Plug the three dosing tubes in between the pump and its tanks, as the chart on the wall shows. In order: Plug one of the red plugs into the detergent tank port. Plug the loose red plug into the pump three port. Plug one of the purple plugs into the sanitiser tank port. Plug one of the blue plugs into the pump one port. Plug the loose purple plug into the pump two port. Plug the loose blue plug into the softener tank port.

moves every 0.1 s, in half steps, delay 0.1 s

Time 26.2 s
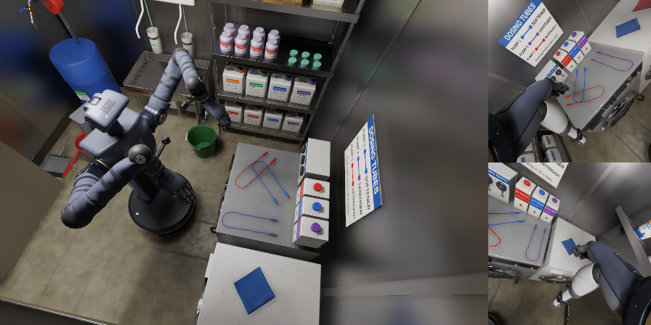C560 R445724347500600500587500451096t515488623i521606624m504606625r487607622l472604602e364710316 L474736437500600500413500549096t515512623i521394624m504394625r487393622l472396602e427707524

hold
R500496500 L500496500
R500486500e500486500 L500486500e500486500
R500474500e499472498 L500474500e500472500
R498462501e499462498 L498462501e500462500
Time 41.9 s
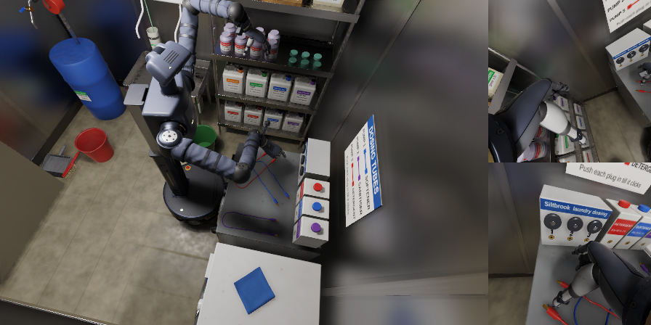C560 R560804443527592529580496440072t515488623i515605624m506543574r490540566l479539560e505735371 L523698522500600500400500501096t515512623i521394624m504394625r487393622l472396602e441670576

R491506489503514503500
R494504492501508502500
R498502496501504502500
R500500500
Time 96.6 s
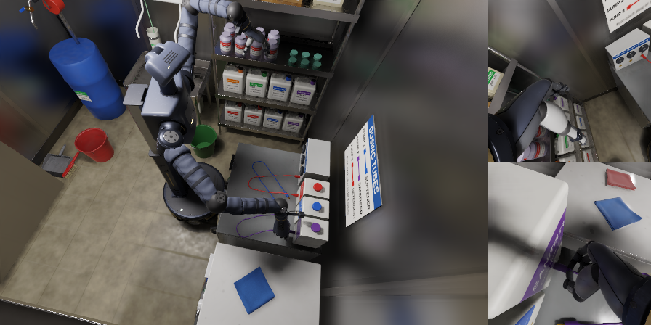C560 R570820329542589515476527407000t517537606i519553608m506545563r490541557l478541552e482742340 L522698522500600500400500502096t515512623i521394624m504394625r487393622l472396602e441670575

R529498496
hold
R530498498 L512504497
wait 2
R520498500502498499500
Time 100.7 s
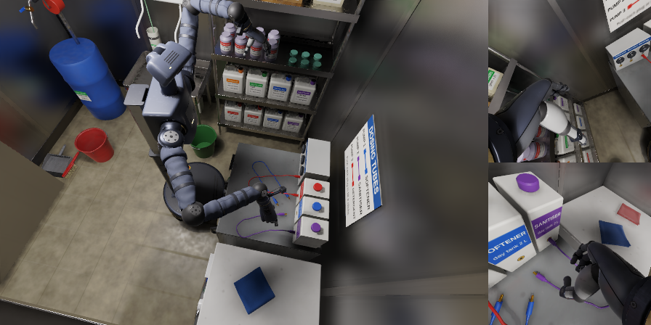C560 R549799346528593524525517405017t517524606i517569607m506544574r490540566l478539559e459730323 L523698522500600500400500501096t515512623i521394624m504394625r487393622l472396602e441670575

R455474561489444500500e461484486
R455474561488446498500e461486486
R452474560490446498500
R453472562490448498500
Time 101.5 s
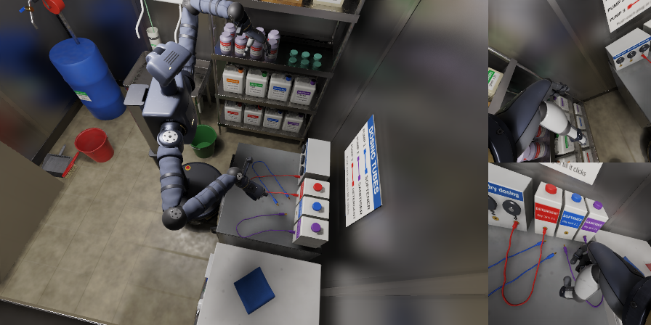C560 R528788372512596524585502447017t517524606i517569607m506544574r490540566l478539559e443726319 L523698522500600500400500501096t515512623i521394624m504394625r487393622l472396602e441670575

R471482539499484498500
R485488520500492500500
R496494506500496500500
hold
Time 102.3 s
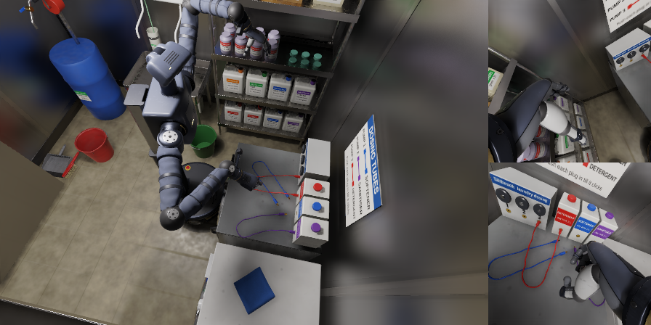C560 R520783383510597523593500463017t517524606i517569607m506544574r490540566l478539559e442725318 L523698522500600500400500501096t515512623i521394624m504394625r487393622l472396602e441670575

R496498500 B470500500
B457500500
B448500499
B444500499
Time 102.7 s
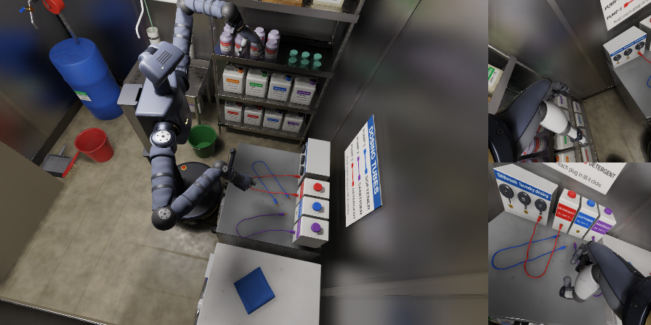C560 R509784383509597523593500463017t517524606i517569607m506544574r490540566l478539559e430725318 L513699522499600500400499501096t515512623i521394624m504394625r487393622l472396602e429670576

B444500499
B448500500
B456500500
B468500500
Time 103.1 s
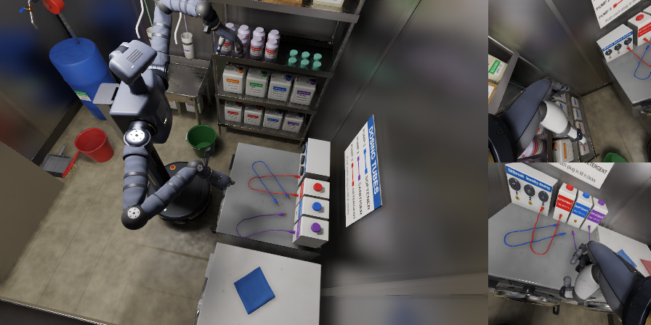C560 R483783383510597523593499462017t517524606i517569607m506544574r490540566l478539559e405725319 L486698522500600500400500501096t515512623i521394624m504394625r487393622l472396602e405670576

B482500500
B495500498
B501500491
B501500482
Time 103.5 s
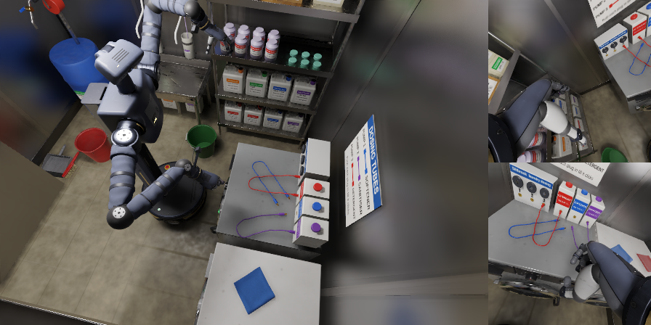C560 R473782383510597523593499462017t517524606i517569607m506544574r490540566l478539559e395725319 L477698522501600500400501502096t515512623i521394624m504394625r487393622l472396602e396670576

B500500472
R492498497 B500500464
L492496497 B500500455
R499500498 L501500497 B500500448
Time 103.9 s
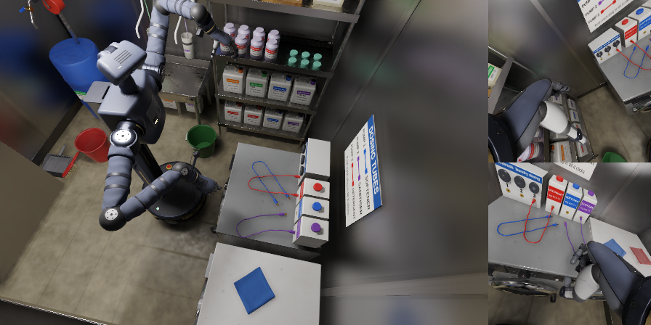C560 R468783375512597522589500455017t517524606i517569607m506544574r490540566l478539559e385725317 L483698514500600500400500510096t515512623i521394624m504394625r487393622l472396602e405670573

B500500441
R502500499 L503502498 B500500435
B500500430
B500500426
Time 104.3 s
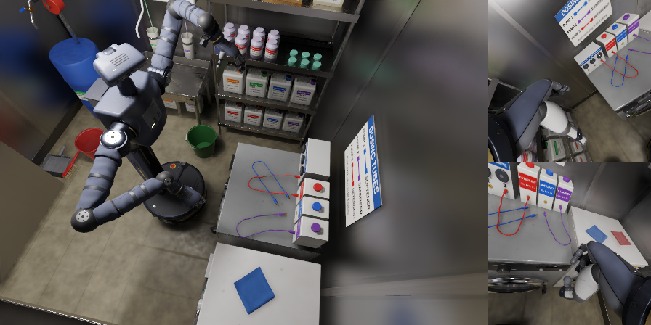C560 R452783358515597520580500440017t517524606i517569607m506544574r490540566l478539559e359725316 L492699492500600500404500527096t515512623i521394624m504394625r487393622l472396602e425670564

B500500423
R500500500500502500500 L501500499500502500500 B500500421
B500500421
R500500500 B500500421
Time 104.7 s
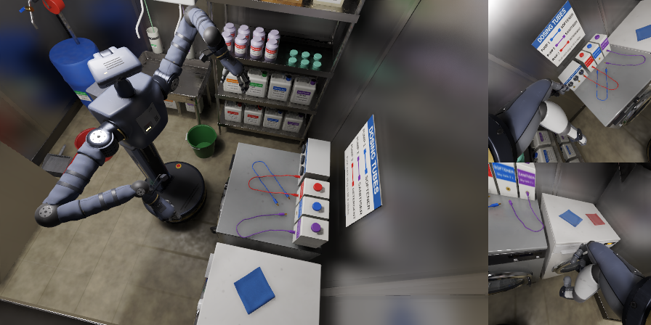C560 R426783341520597516563500422017t517524606i517569607m506544574r490540566l478539559e326725322 L496698461500600500413500549096t515512623i521394624m504394625r487393622l472396602e449670547

B500500422
B500500425
B500500429
B500500434
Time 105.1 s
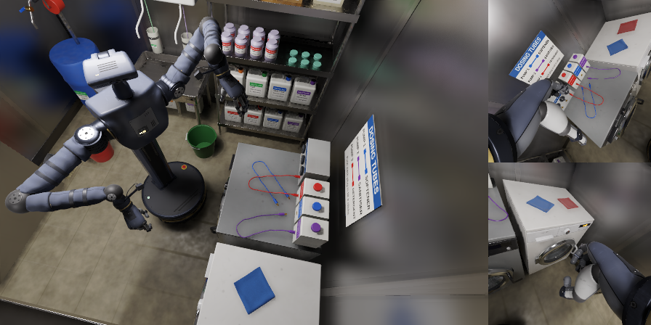C560 R397783330523597510543500410017t517524606i517569607m506544574r490540566l478539559e295725335 L493698430500600500428500569096t515512623i521394624m504394625r487393622l472396602e468670525

L501500503 B500500439
R502500501 B500500446
B500500454
B500500462
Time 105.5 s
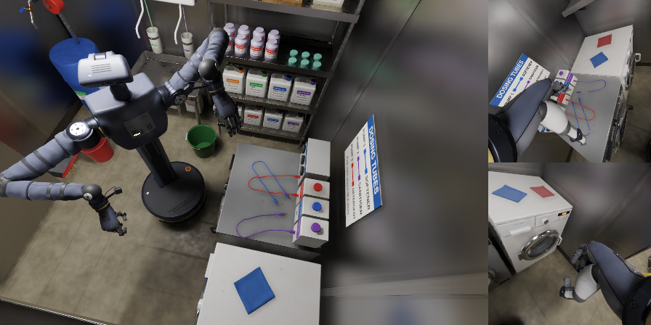C560 R372783326524597506525500403017t517524606i517569607m506544574r490540566l478539559e273725351 L486698406500600500442500581096t515512623i521394624m504394625r487393622l472396602e479670505

L502500502 B500500470
R502500500 B500500479
R504500503500498500500 L502500502500498500500 B500500489
L501500504 B502500497
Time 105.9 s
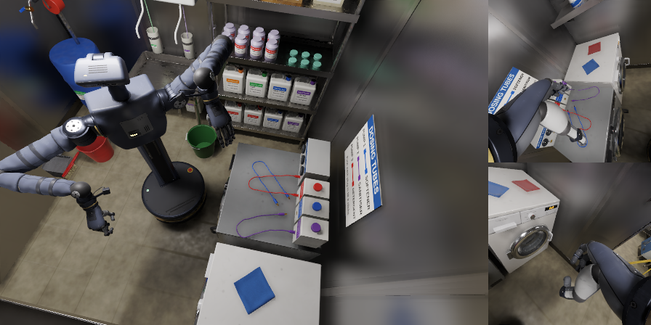C560 R359783326525597504515500401017t517524606i517569607m506544574r490540566l478539559e264725360 L480698395500600500450500587096t515512623i521394624m504394625r487393622l472396602e483670494

R502500500 L502500502 B511500501
B523500501
B535500501
B545500501
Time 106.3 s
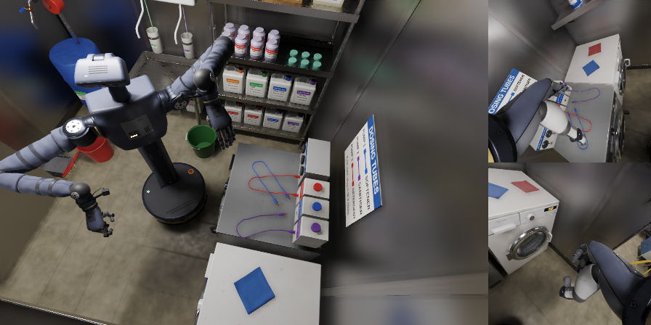C560 R361782323525597503516499401017t517524606i517569607m506544574r490540566l478539559e266725356 L482698392500600500450501586096t515512623i521394624m504394625r487393622l472396602e486670489

B553500501
B559500501
B562500501
B562500500
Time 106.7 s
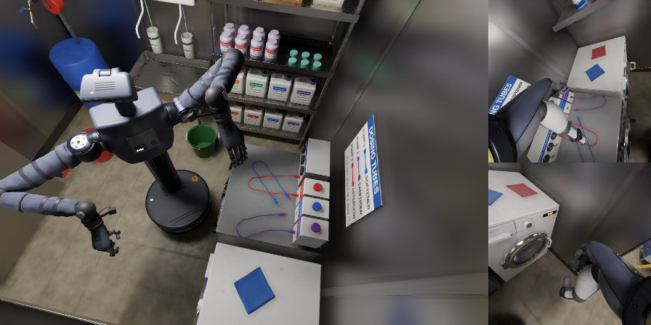C560 R373783302525597504516500401017t517524606i517569607m506544574r490540566l478539559e277725336 L494698371500600500450500586096t515512623i521394624m504394625r487393622l472396602e497670470

B559500500
B554500500
B546500501
B537500501
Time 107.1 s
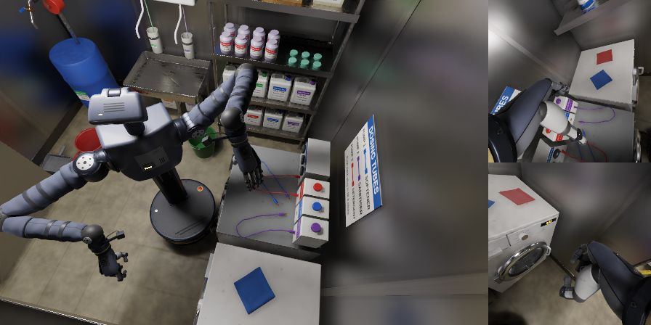C560 R387784279525597504516500401017t517524606i517569607m506544574r490540566l478539559e291725314 L508699348500600500449499586096t515512623i521394624m504394625r487393622l472396602e510670447

B526500500
B513500500
hold
hold
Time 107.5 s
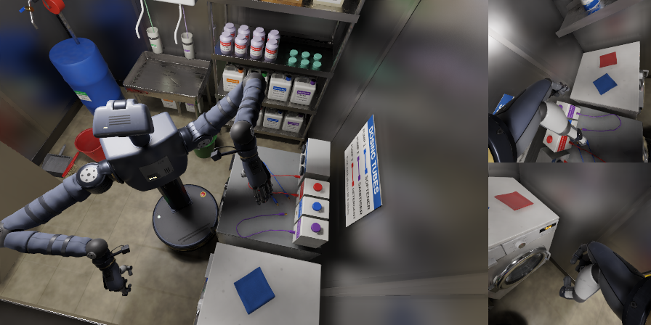C560 R393784269525597504516500401017t517524606i517569607m506544574r490540566l478539559e297725303 L514699338500600501449499586096t515512623i521394624m504394625r487393622l472396602e516670437

hold
hold
hold
E502500
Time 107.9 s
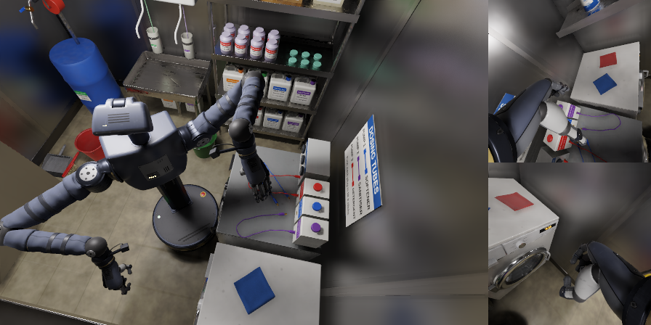C560 R393783270525597504516500401017t517524606i517569607m506544574r490540566l478539559e297725303 L513698339500600500449500586096t515512623i521394624m504394625r487393622l472396602e516670437

E516500
E542500
E574500
E605500
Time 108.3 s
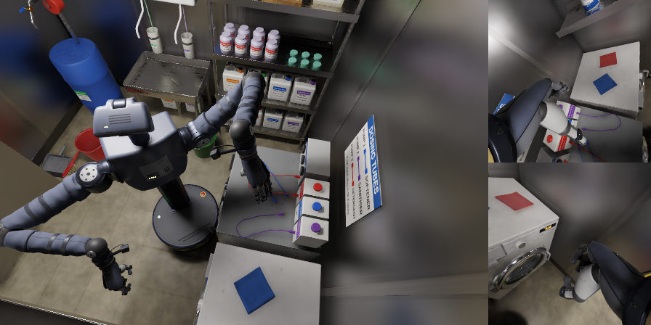C560 R393783270525597504516500401017t517524606i517569607m506544574r490540566l478539559e297725303 L514698339500600500449500586096t515512623i521394624m504394625r487393622l472396602e516670437

E629500
E646500
E653500
E650500
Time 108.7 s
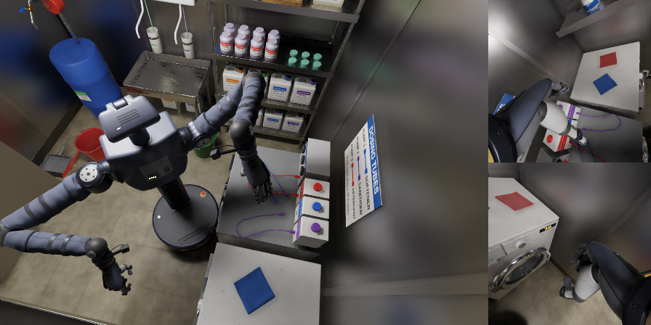C560 R393783270525597504516500401017t517524606i517569607m506544574r490540566l478539559e297725303 L514698339500600500449500586096t515512623i521394624m504394625r487393622l472396602e516670437

E637500
E615500
E586500
E552500
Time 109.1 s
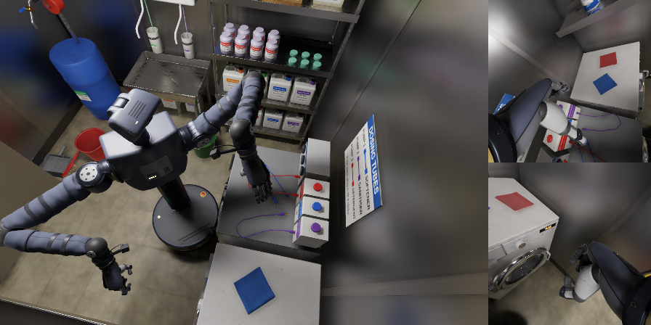C560 R393783270525597504516500401017t517524606i517569607m506544574r490540566l478539559e297725303 L514698339500600500449500586096t515512623i521394624m504394625r487393622l472396602e516670437

hold
hold
hold
hold
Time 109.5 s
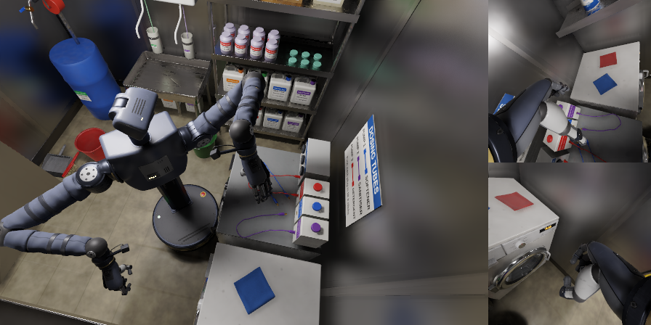C560 R393783270525597504516500401017t517524606i517569607m506544574r490540566l478539559e297725303 L514698339500600500449500586096t515512623i521394624m504394625r487393622l472396602e516670437

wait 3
Li499500500m500505500r500501500
Li497500500m500529496r500518501l500505503
Li495500500m501554477r501547490l503533506
Li495500500m502553460r502563461l507560489
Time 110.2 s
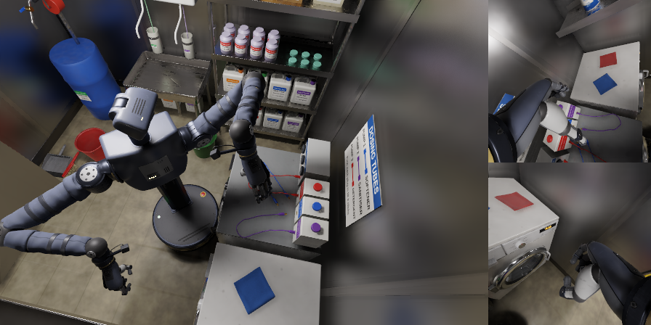C560 R393783270525597504516500401017t517524606i517569607m506544574r490540566l478539559e297725303 L514698339500600500449500586094t515512623i519394624m504412624r487404623l472399604e516670437

Lm502532455r502545449l507558460
Lr501519457l502531454
Lm500501489l501507471
Lm500501496r501500494l500499489
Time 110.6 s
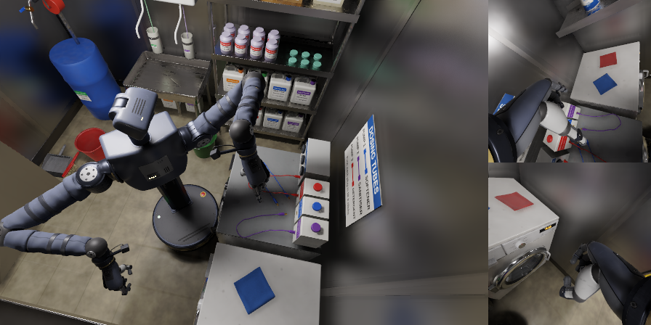C560 R393783270525597504516500401017t517524606i517569607m506544574r490540566l478539559e297725303 L514698339500600500449500586072t515512623i515395624m506456578r489459574l478463572e516670437

Lr501500498l501499496
Lr500500498
L504502506500498500500t500494502i500512502
L515510517500494502500t500488501i500517498r500500499l500500499
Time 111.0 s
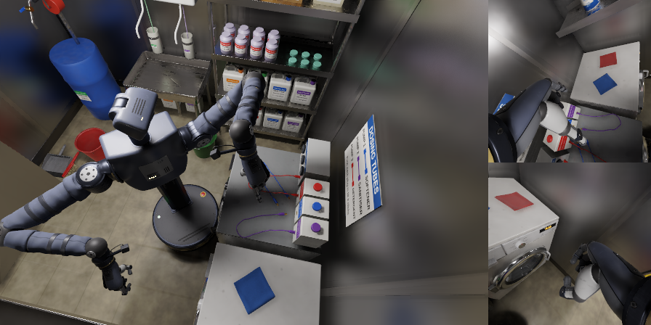C560 R393783270525597504516500401017t517524606i517569607m506544574r490540566l478539559e297725303 L514698339500600500449500586071t515512623i515395624m506457574r490460566l479461560e516670437

L528522533498488502500i500516496
L543538548496480504500t500489499i500512487
L553554555494472506500t500491495i501512485
L557568557494468506500t500489489i501511488
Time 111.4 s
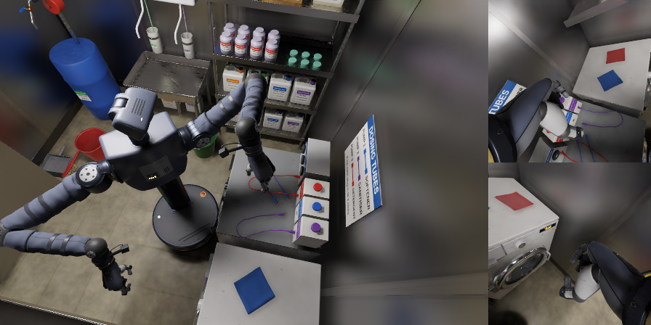C560 R393783270525597504516500401017t517524606i517569607m506544574r490540566l478539559e297725303 L521705347497600498439500579046t515498624i515417616m506457574r490460566l478461560e519677443

L555578555494466506500t500488484i501510495
L549584549494466506500t501490487i501508499
L547588548494466504500t501489492
L546588544494466504500t501490497
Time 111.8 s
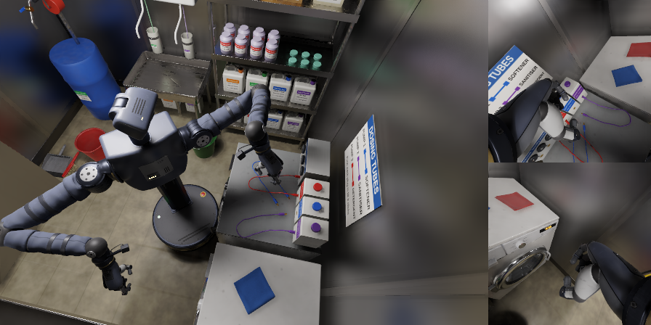C560 R393783270525597504516500401017t517524606i517569607m506544574r490540566l478539559e297725303 L532722359493599491421500561025t516484608i517430608m506457574r490460566l478461560e526699453

L544588542494466504500t500497498i501505498e519692473
L544592542494466504500t500504500i500500499e489670483
L542596546494464504500t501500500i500499500e462632510
L541594546494464502500t500498500e450600531
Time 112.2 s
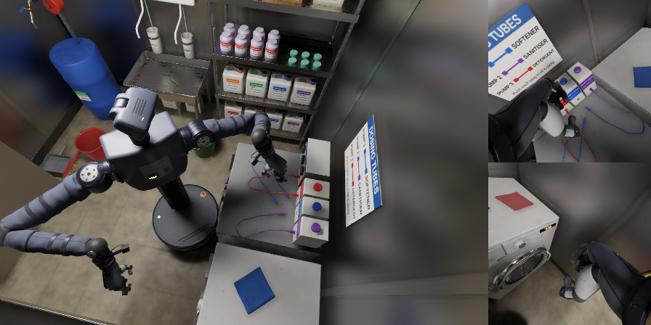C560 R393783270525597504516500401017t517524606i517569607m506544574r490540566l478539559e297725303 L542742367492598483408500539020t517480606i517433607m506457574r490460566l478461560e529740449

L543594546494464500500e440588533
L544598542494466500500t500496499i501504499
L542600540494466500500t501490497i502511496m500500497r500500497l501500498
L540602540492464500500t500499500i499500500m500499500r499500500l501500500
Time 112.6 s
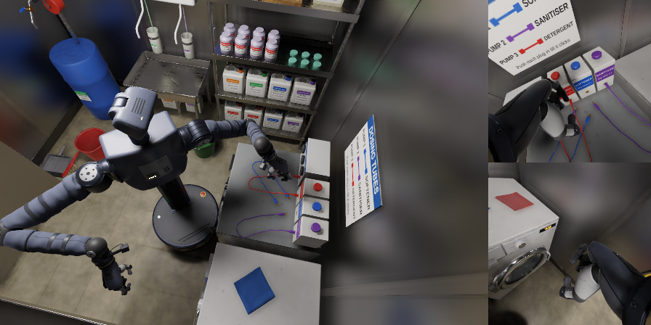C560 R393783270525597504516500401017t517524606i517569607m506544574r490540566l478539559e297725303 L551764376496597475401499514015t517475606i518433607m506457574r490460566l478461560e516762455

L536600540492464498500i499496501m500500501r500500501
L534598542492466498500l500500501e429548522
L536596542492466498500t500502501m500500501e432548510
L538596534492464498500e435552491
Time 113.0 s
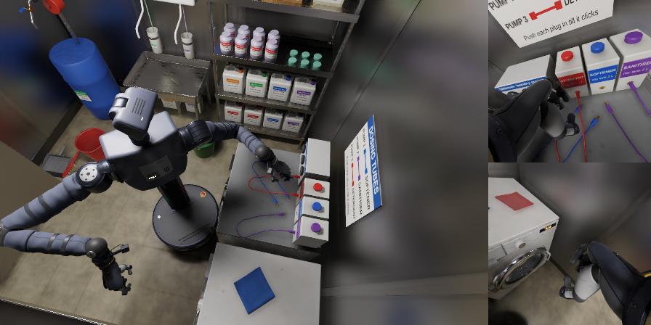C560 R393783270525597504516500401017t517524606i517569607m506544574r490540566l478539559e297725303 L560785385503595468401499488016t517475606i517432607m506457574r490460566l479461560e500776459

L537598526492466496500
L533600524494468496500
L527598523494472496500
L523590519496476496500
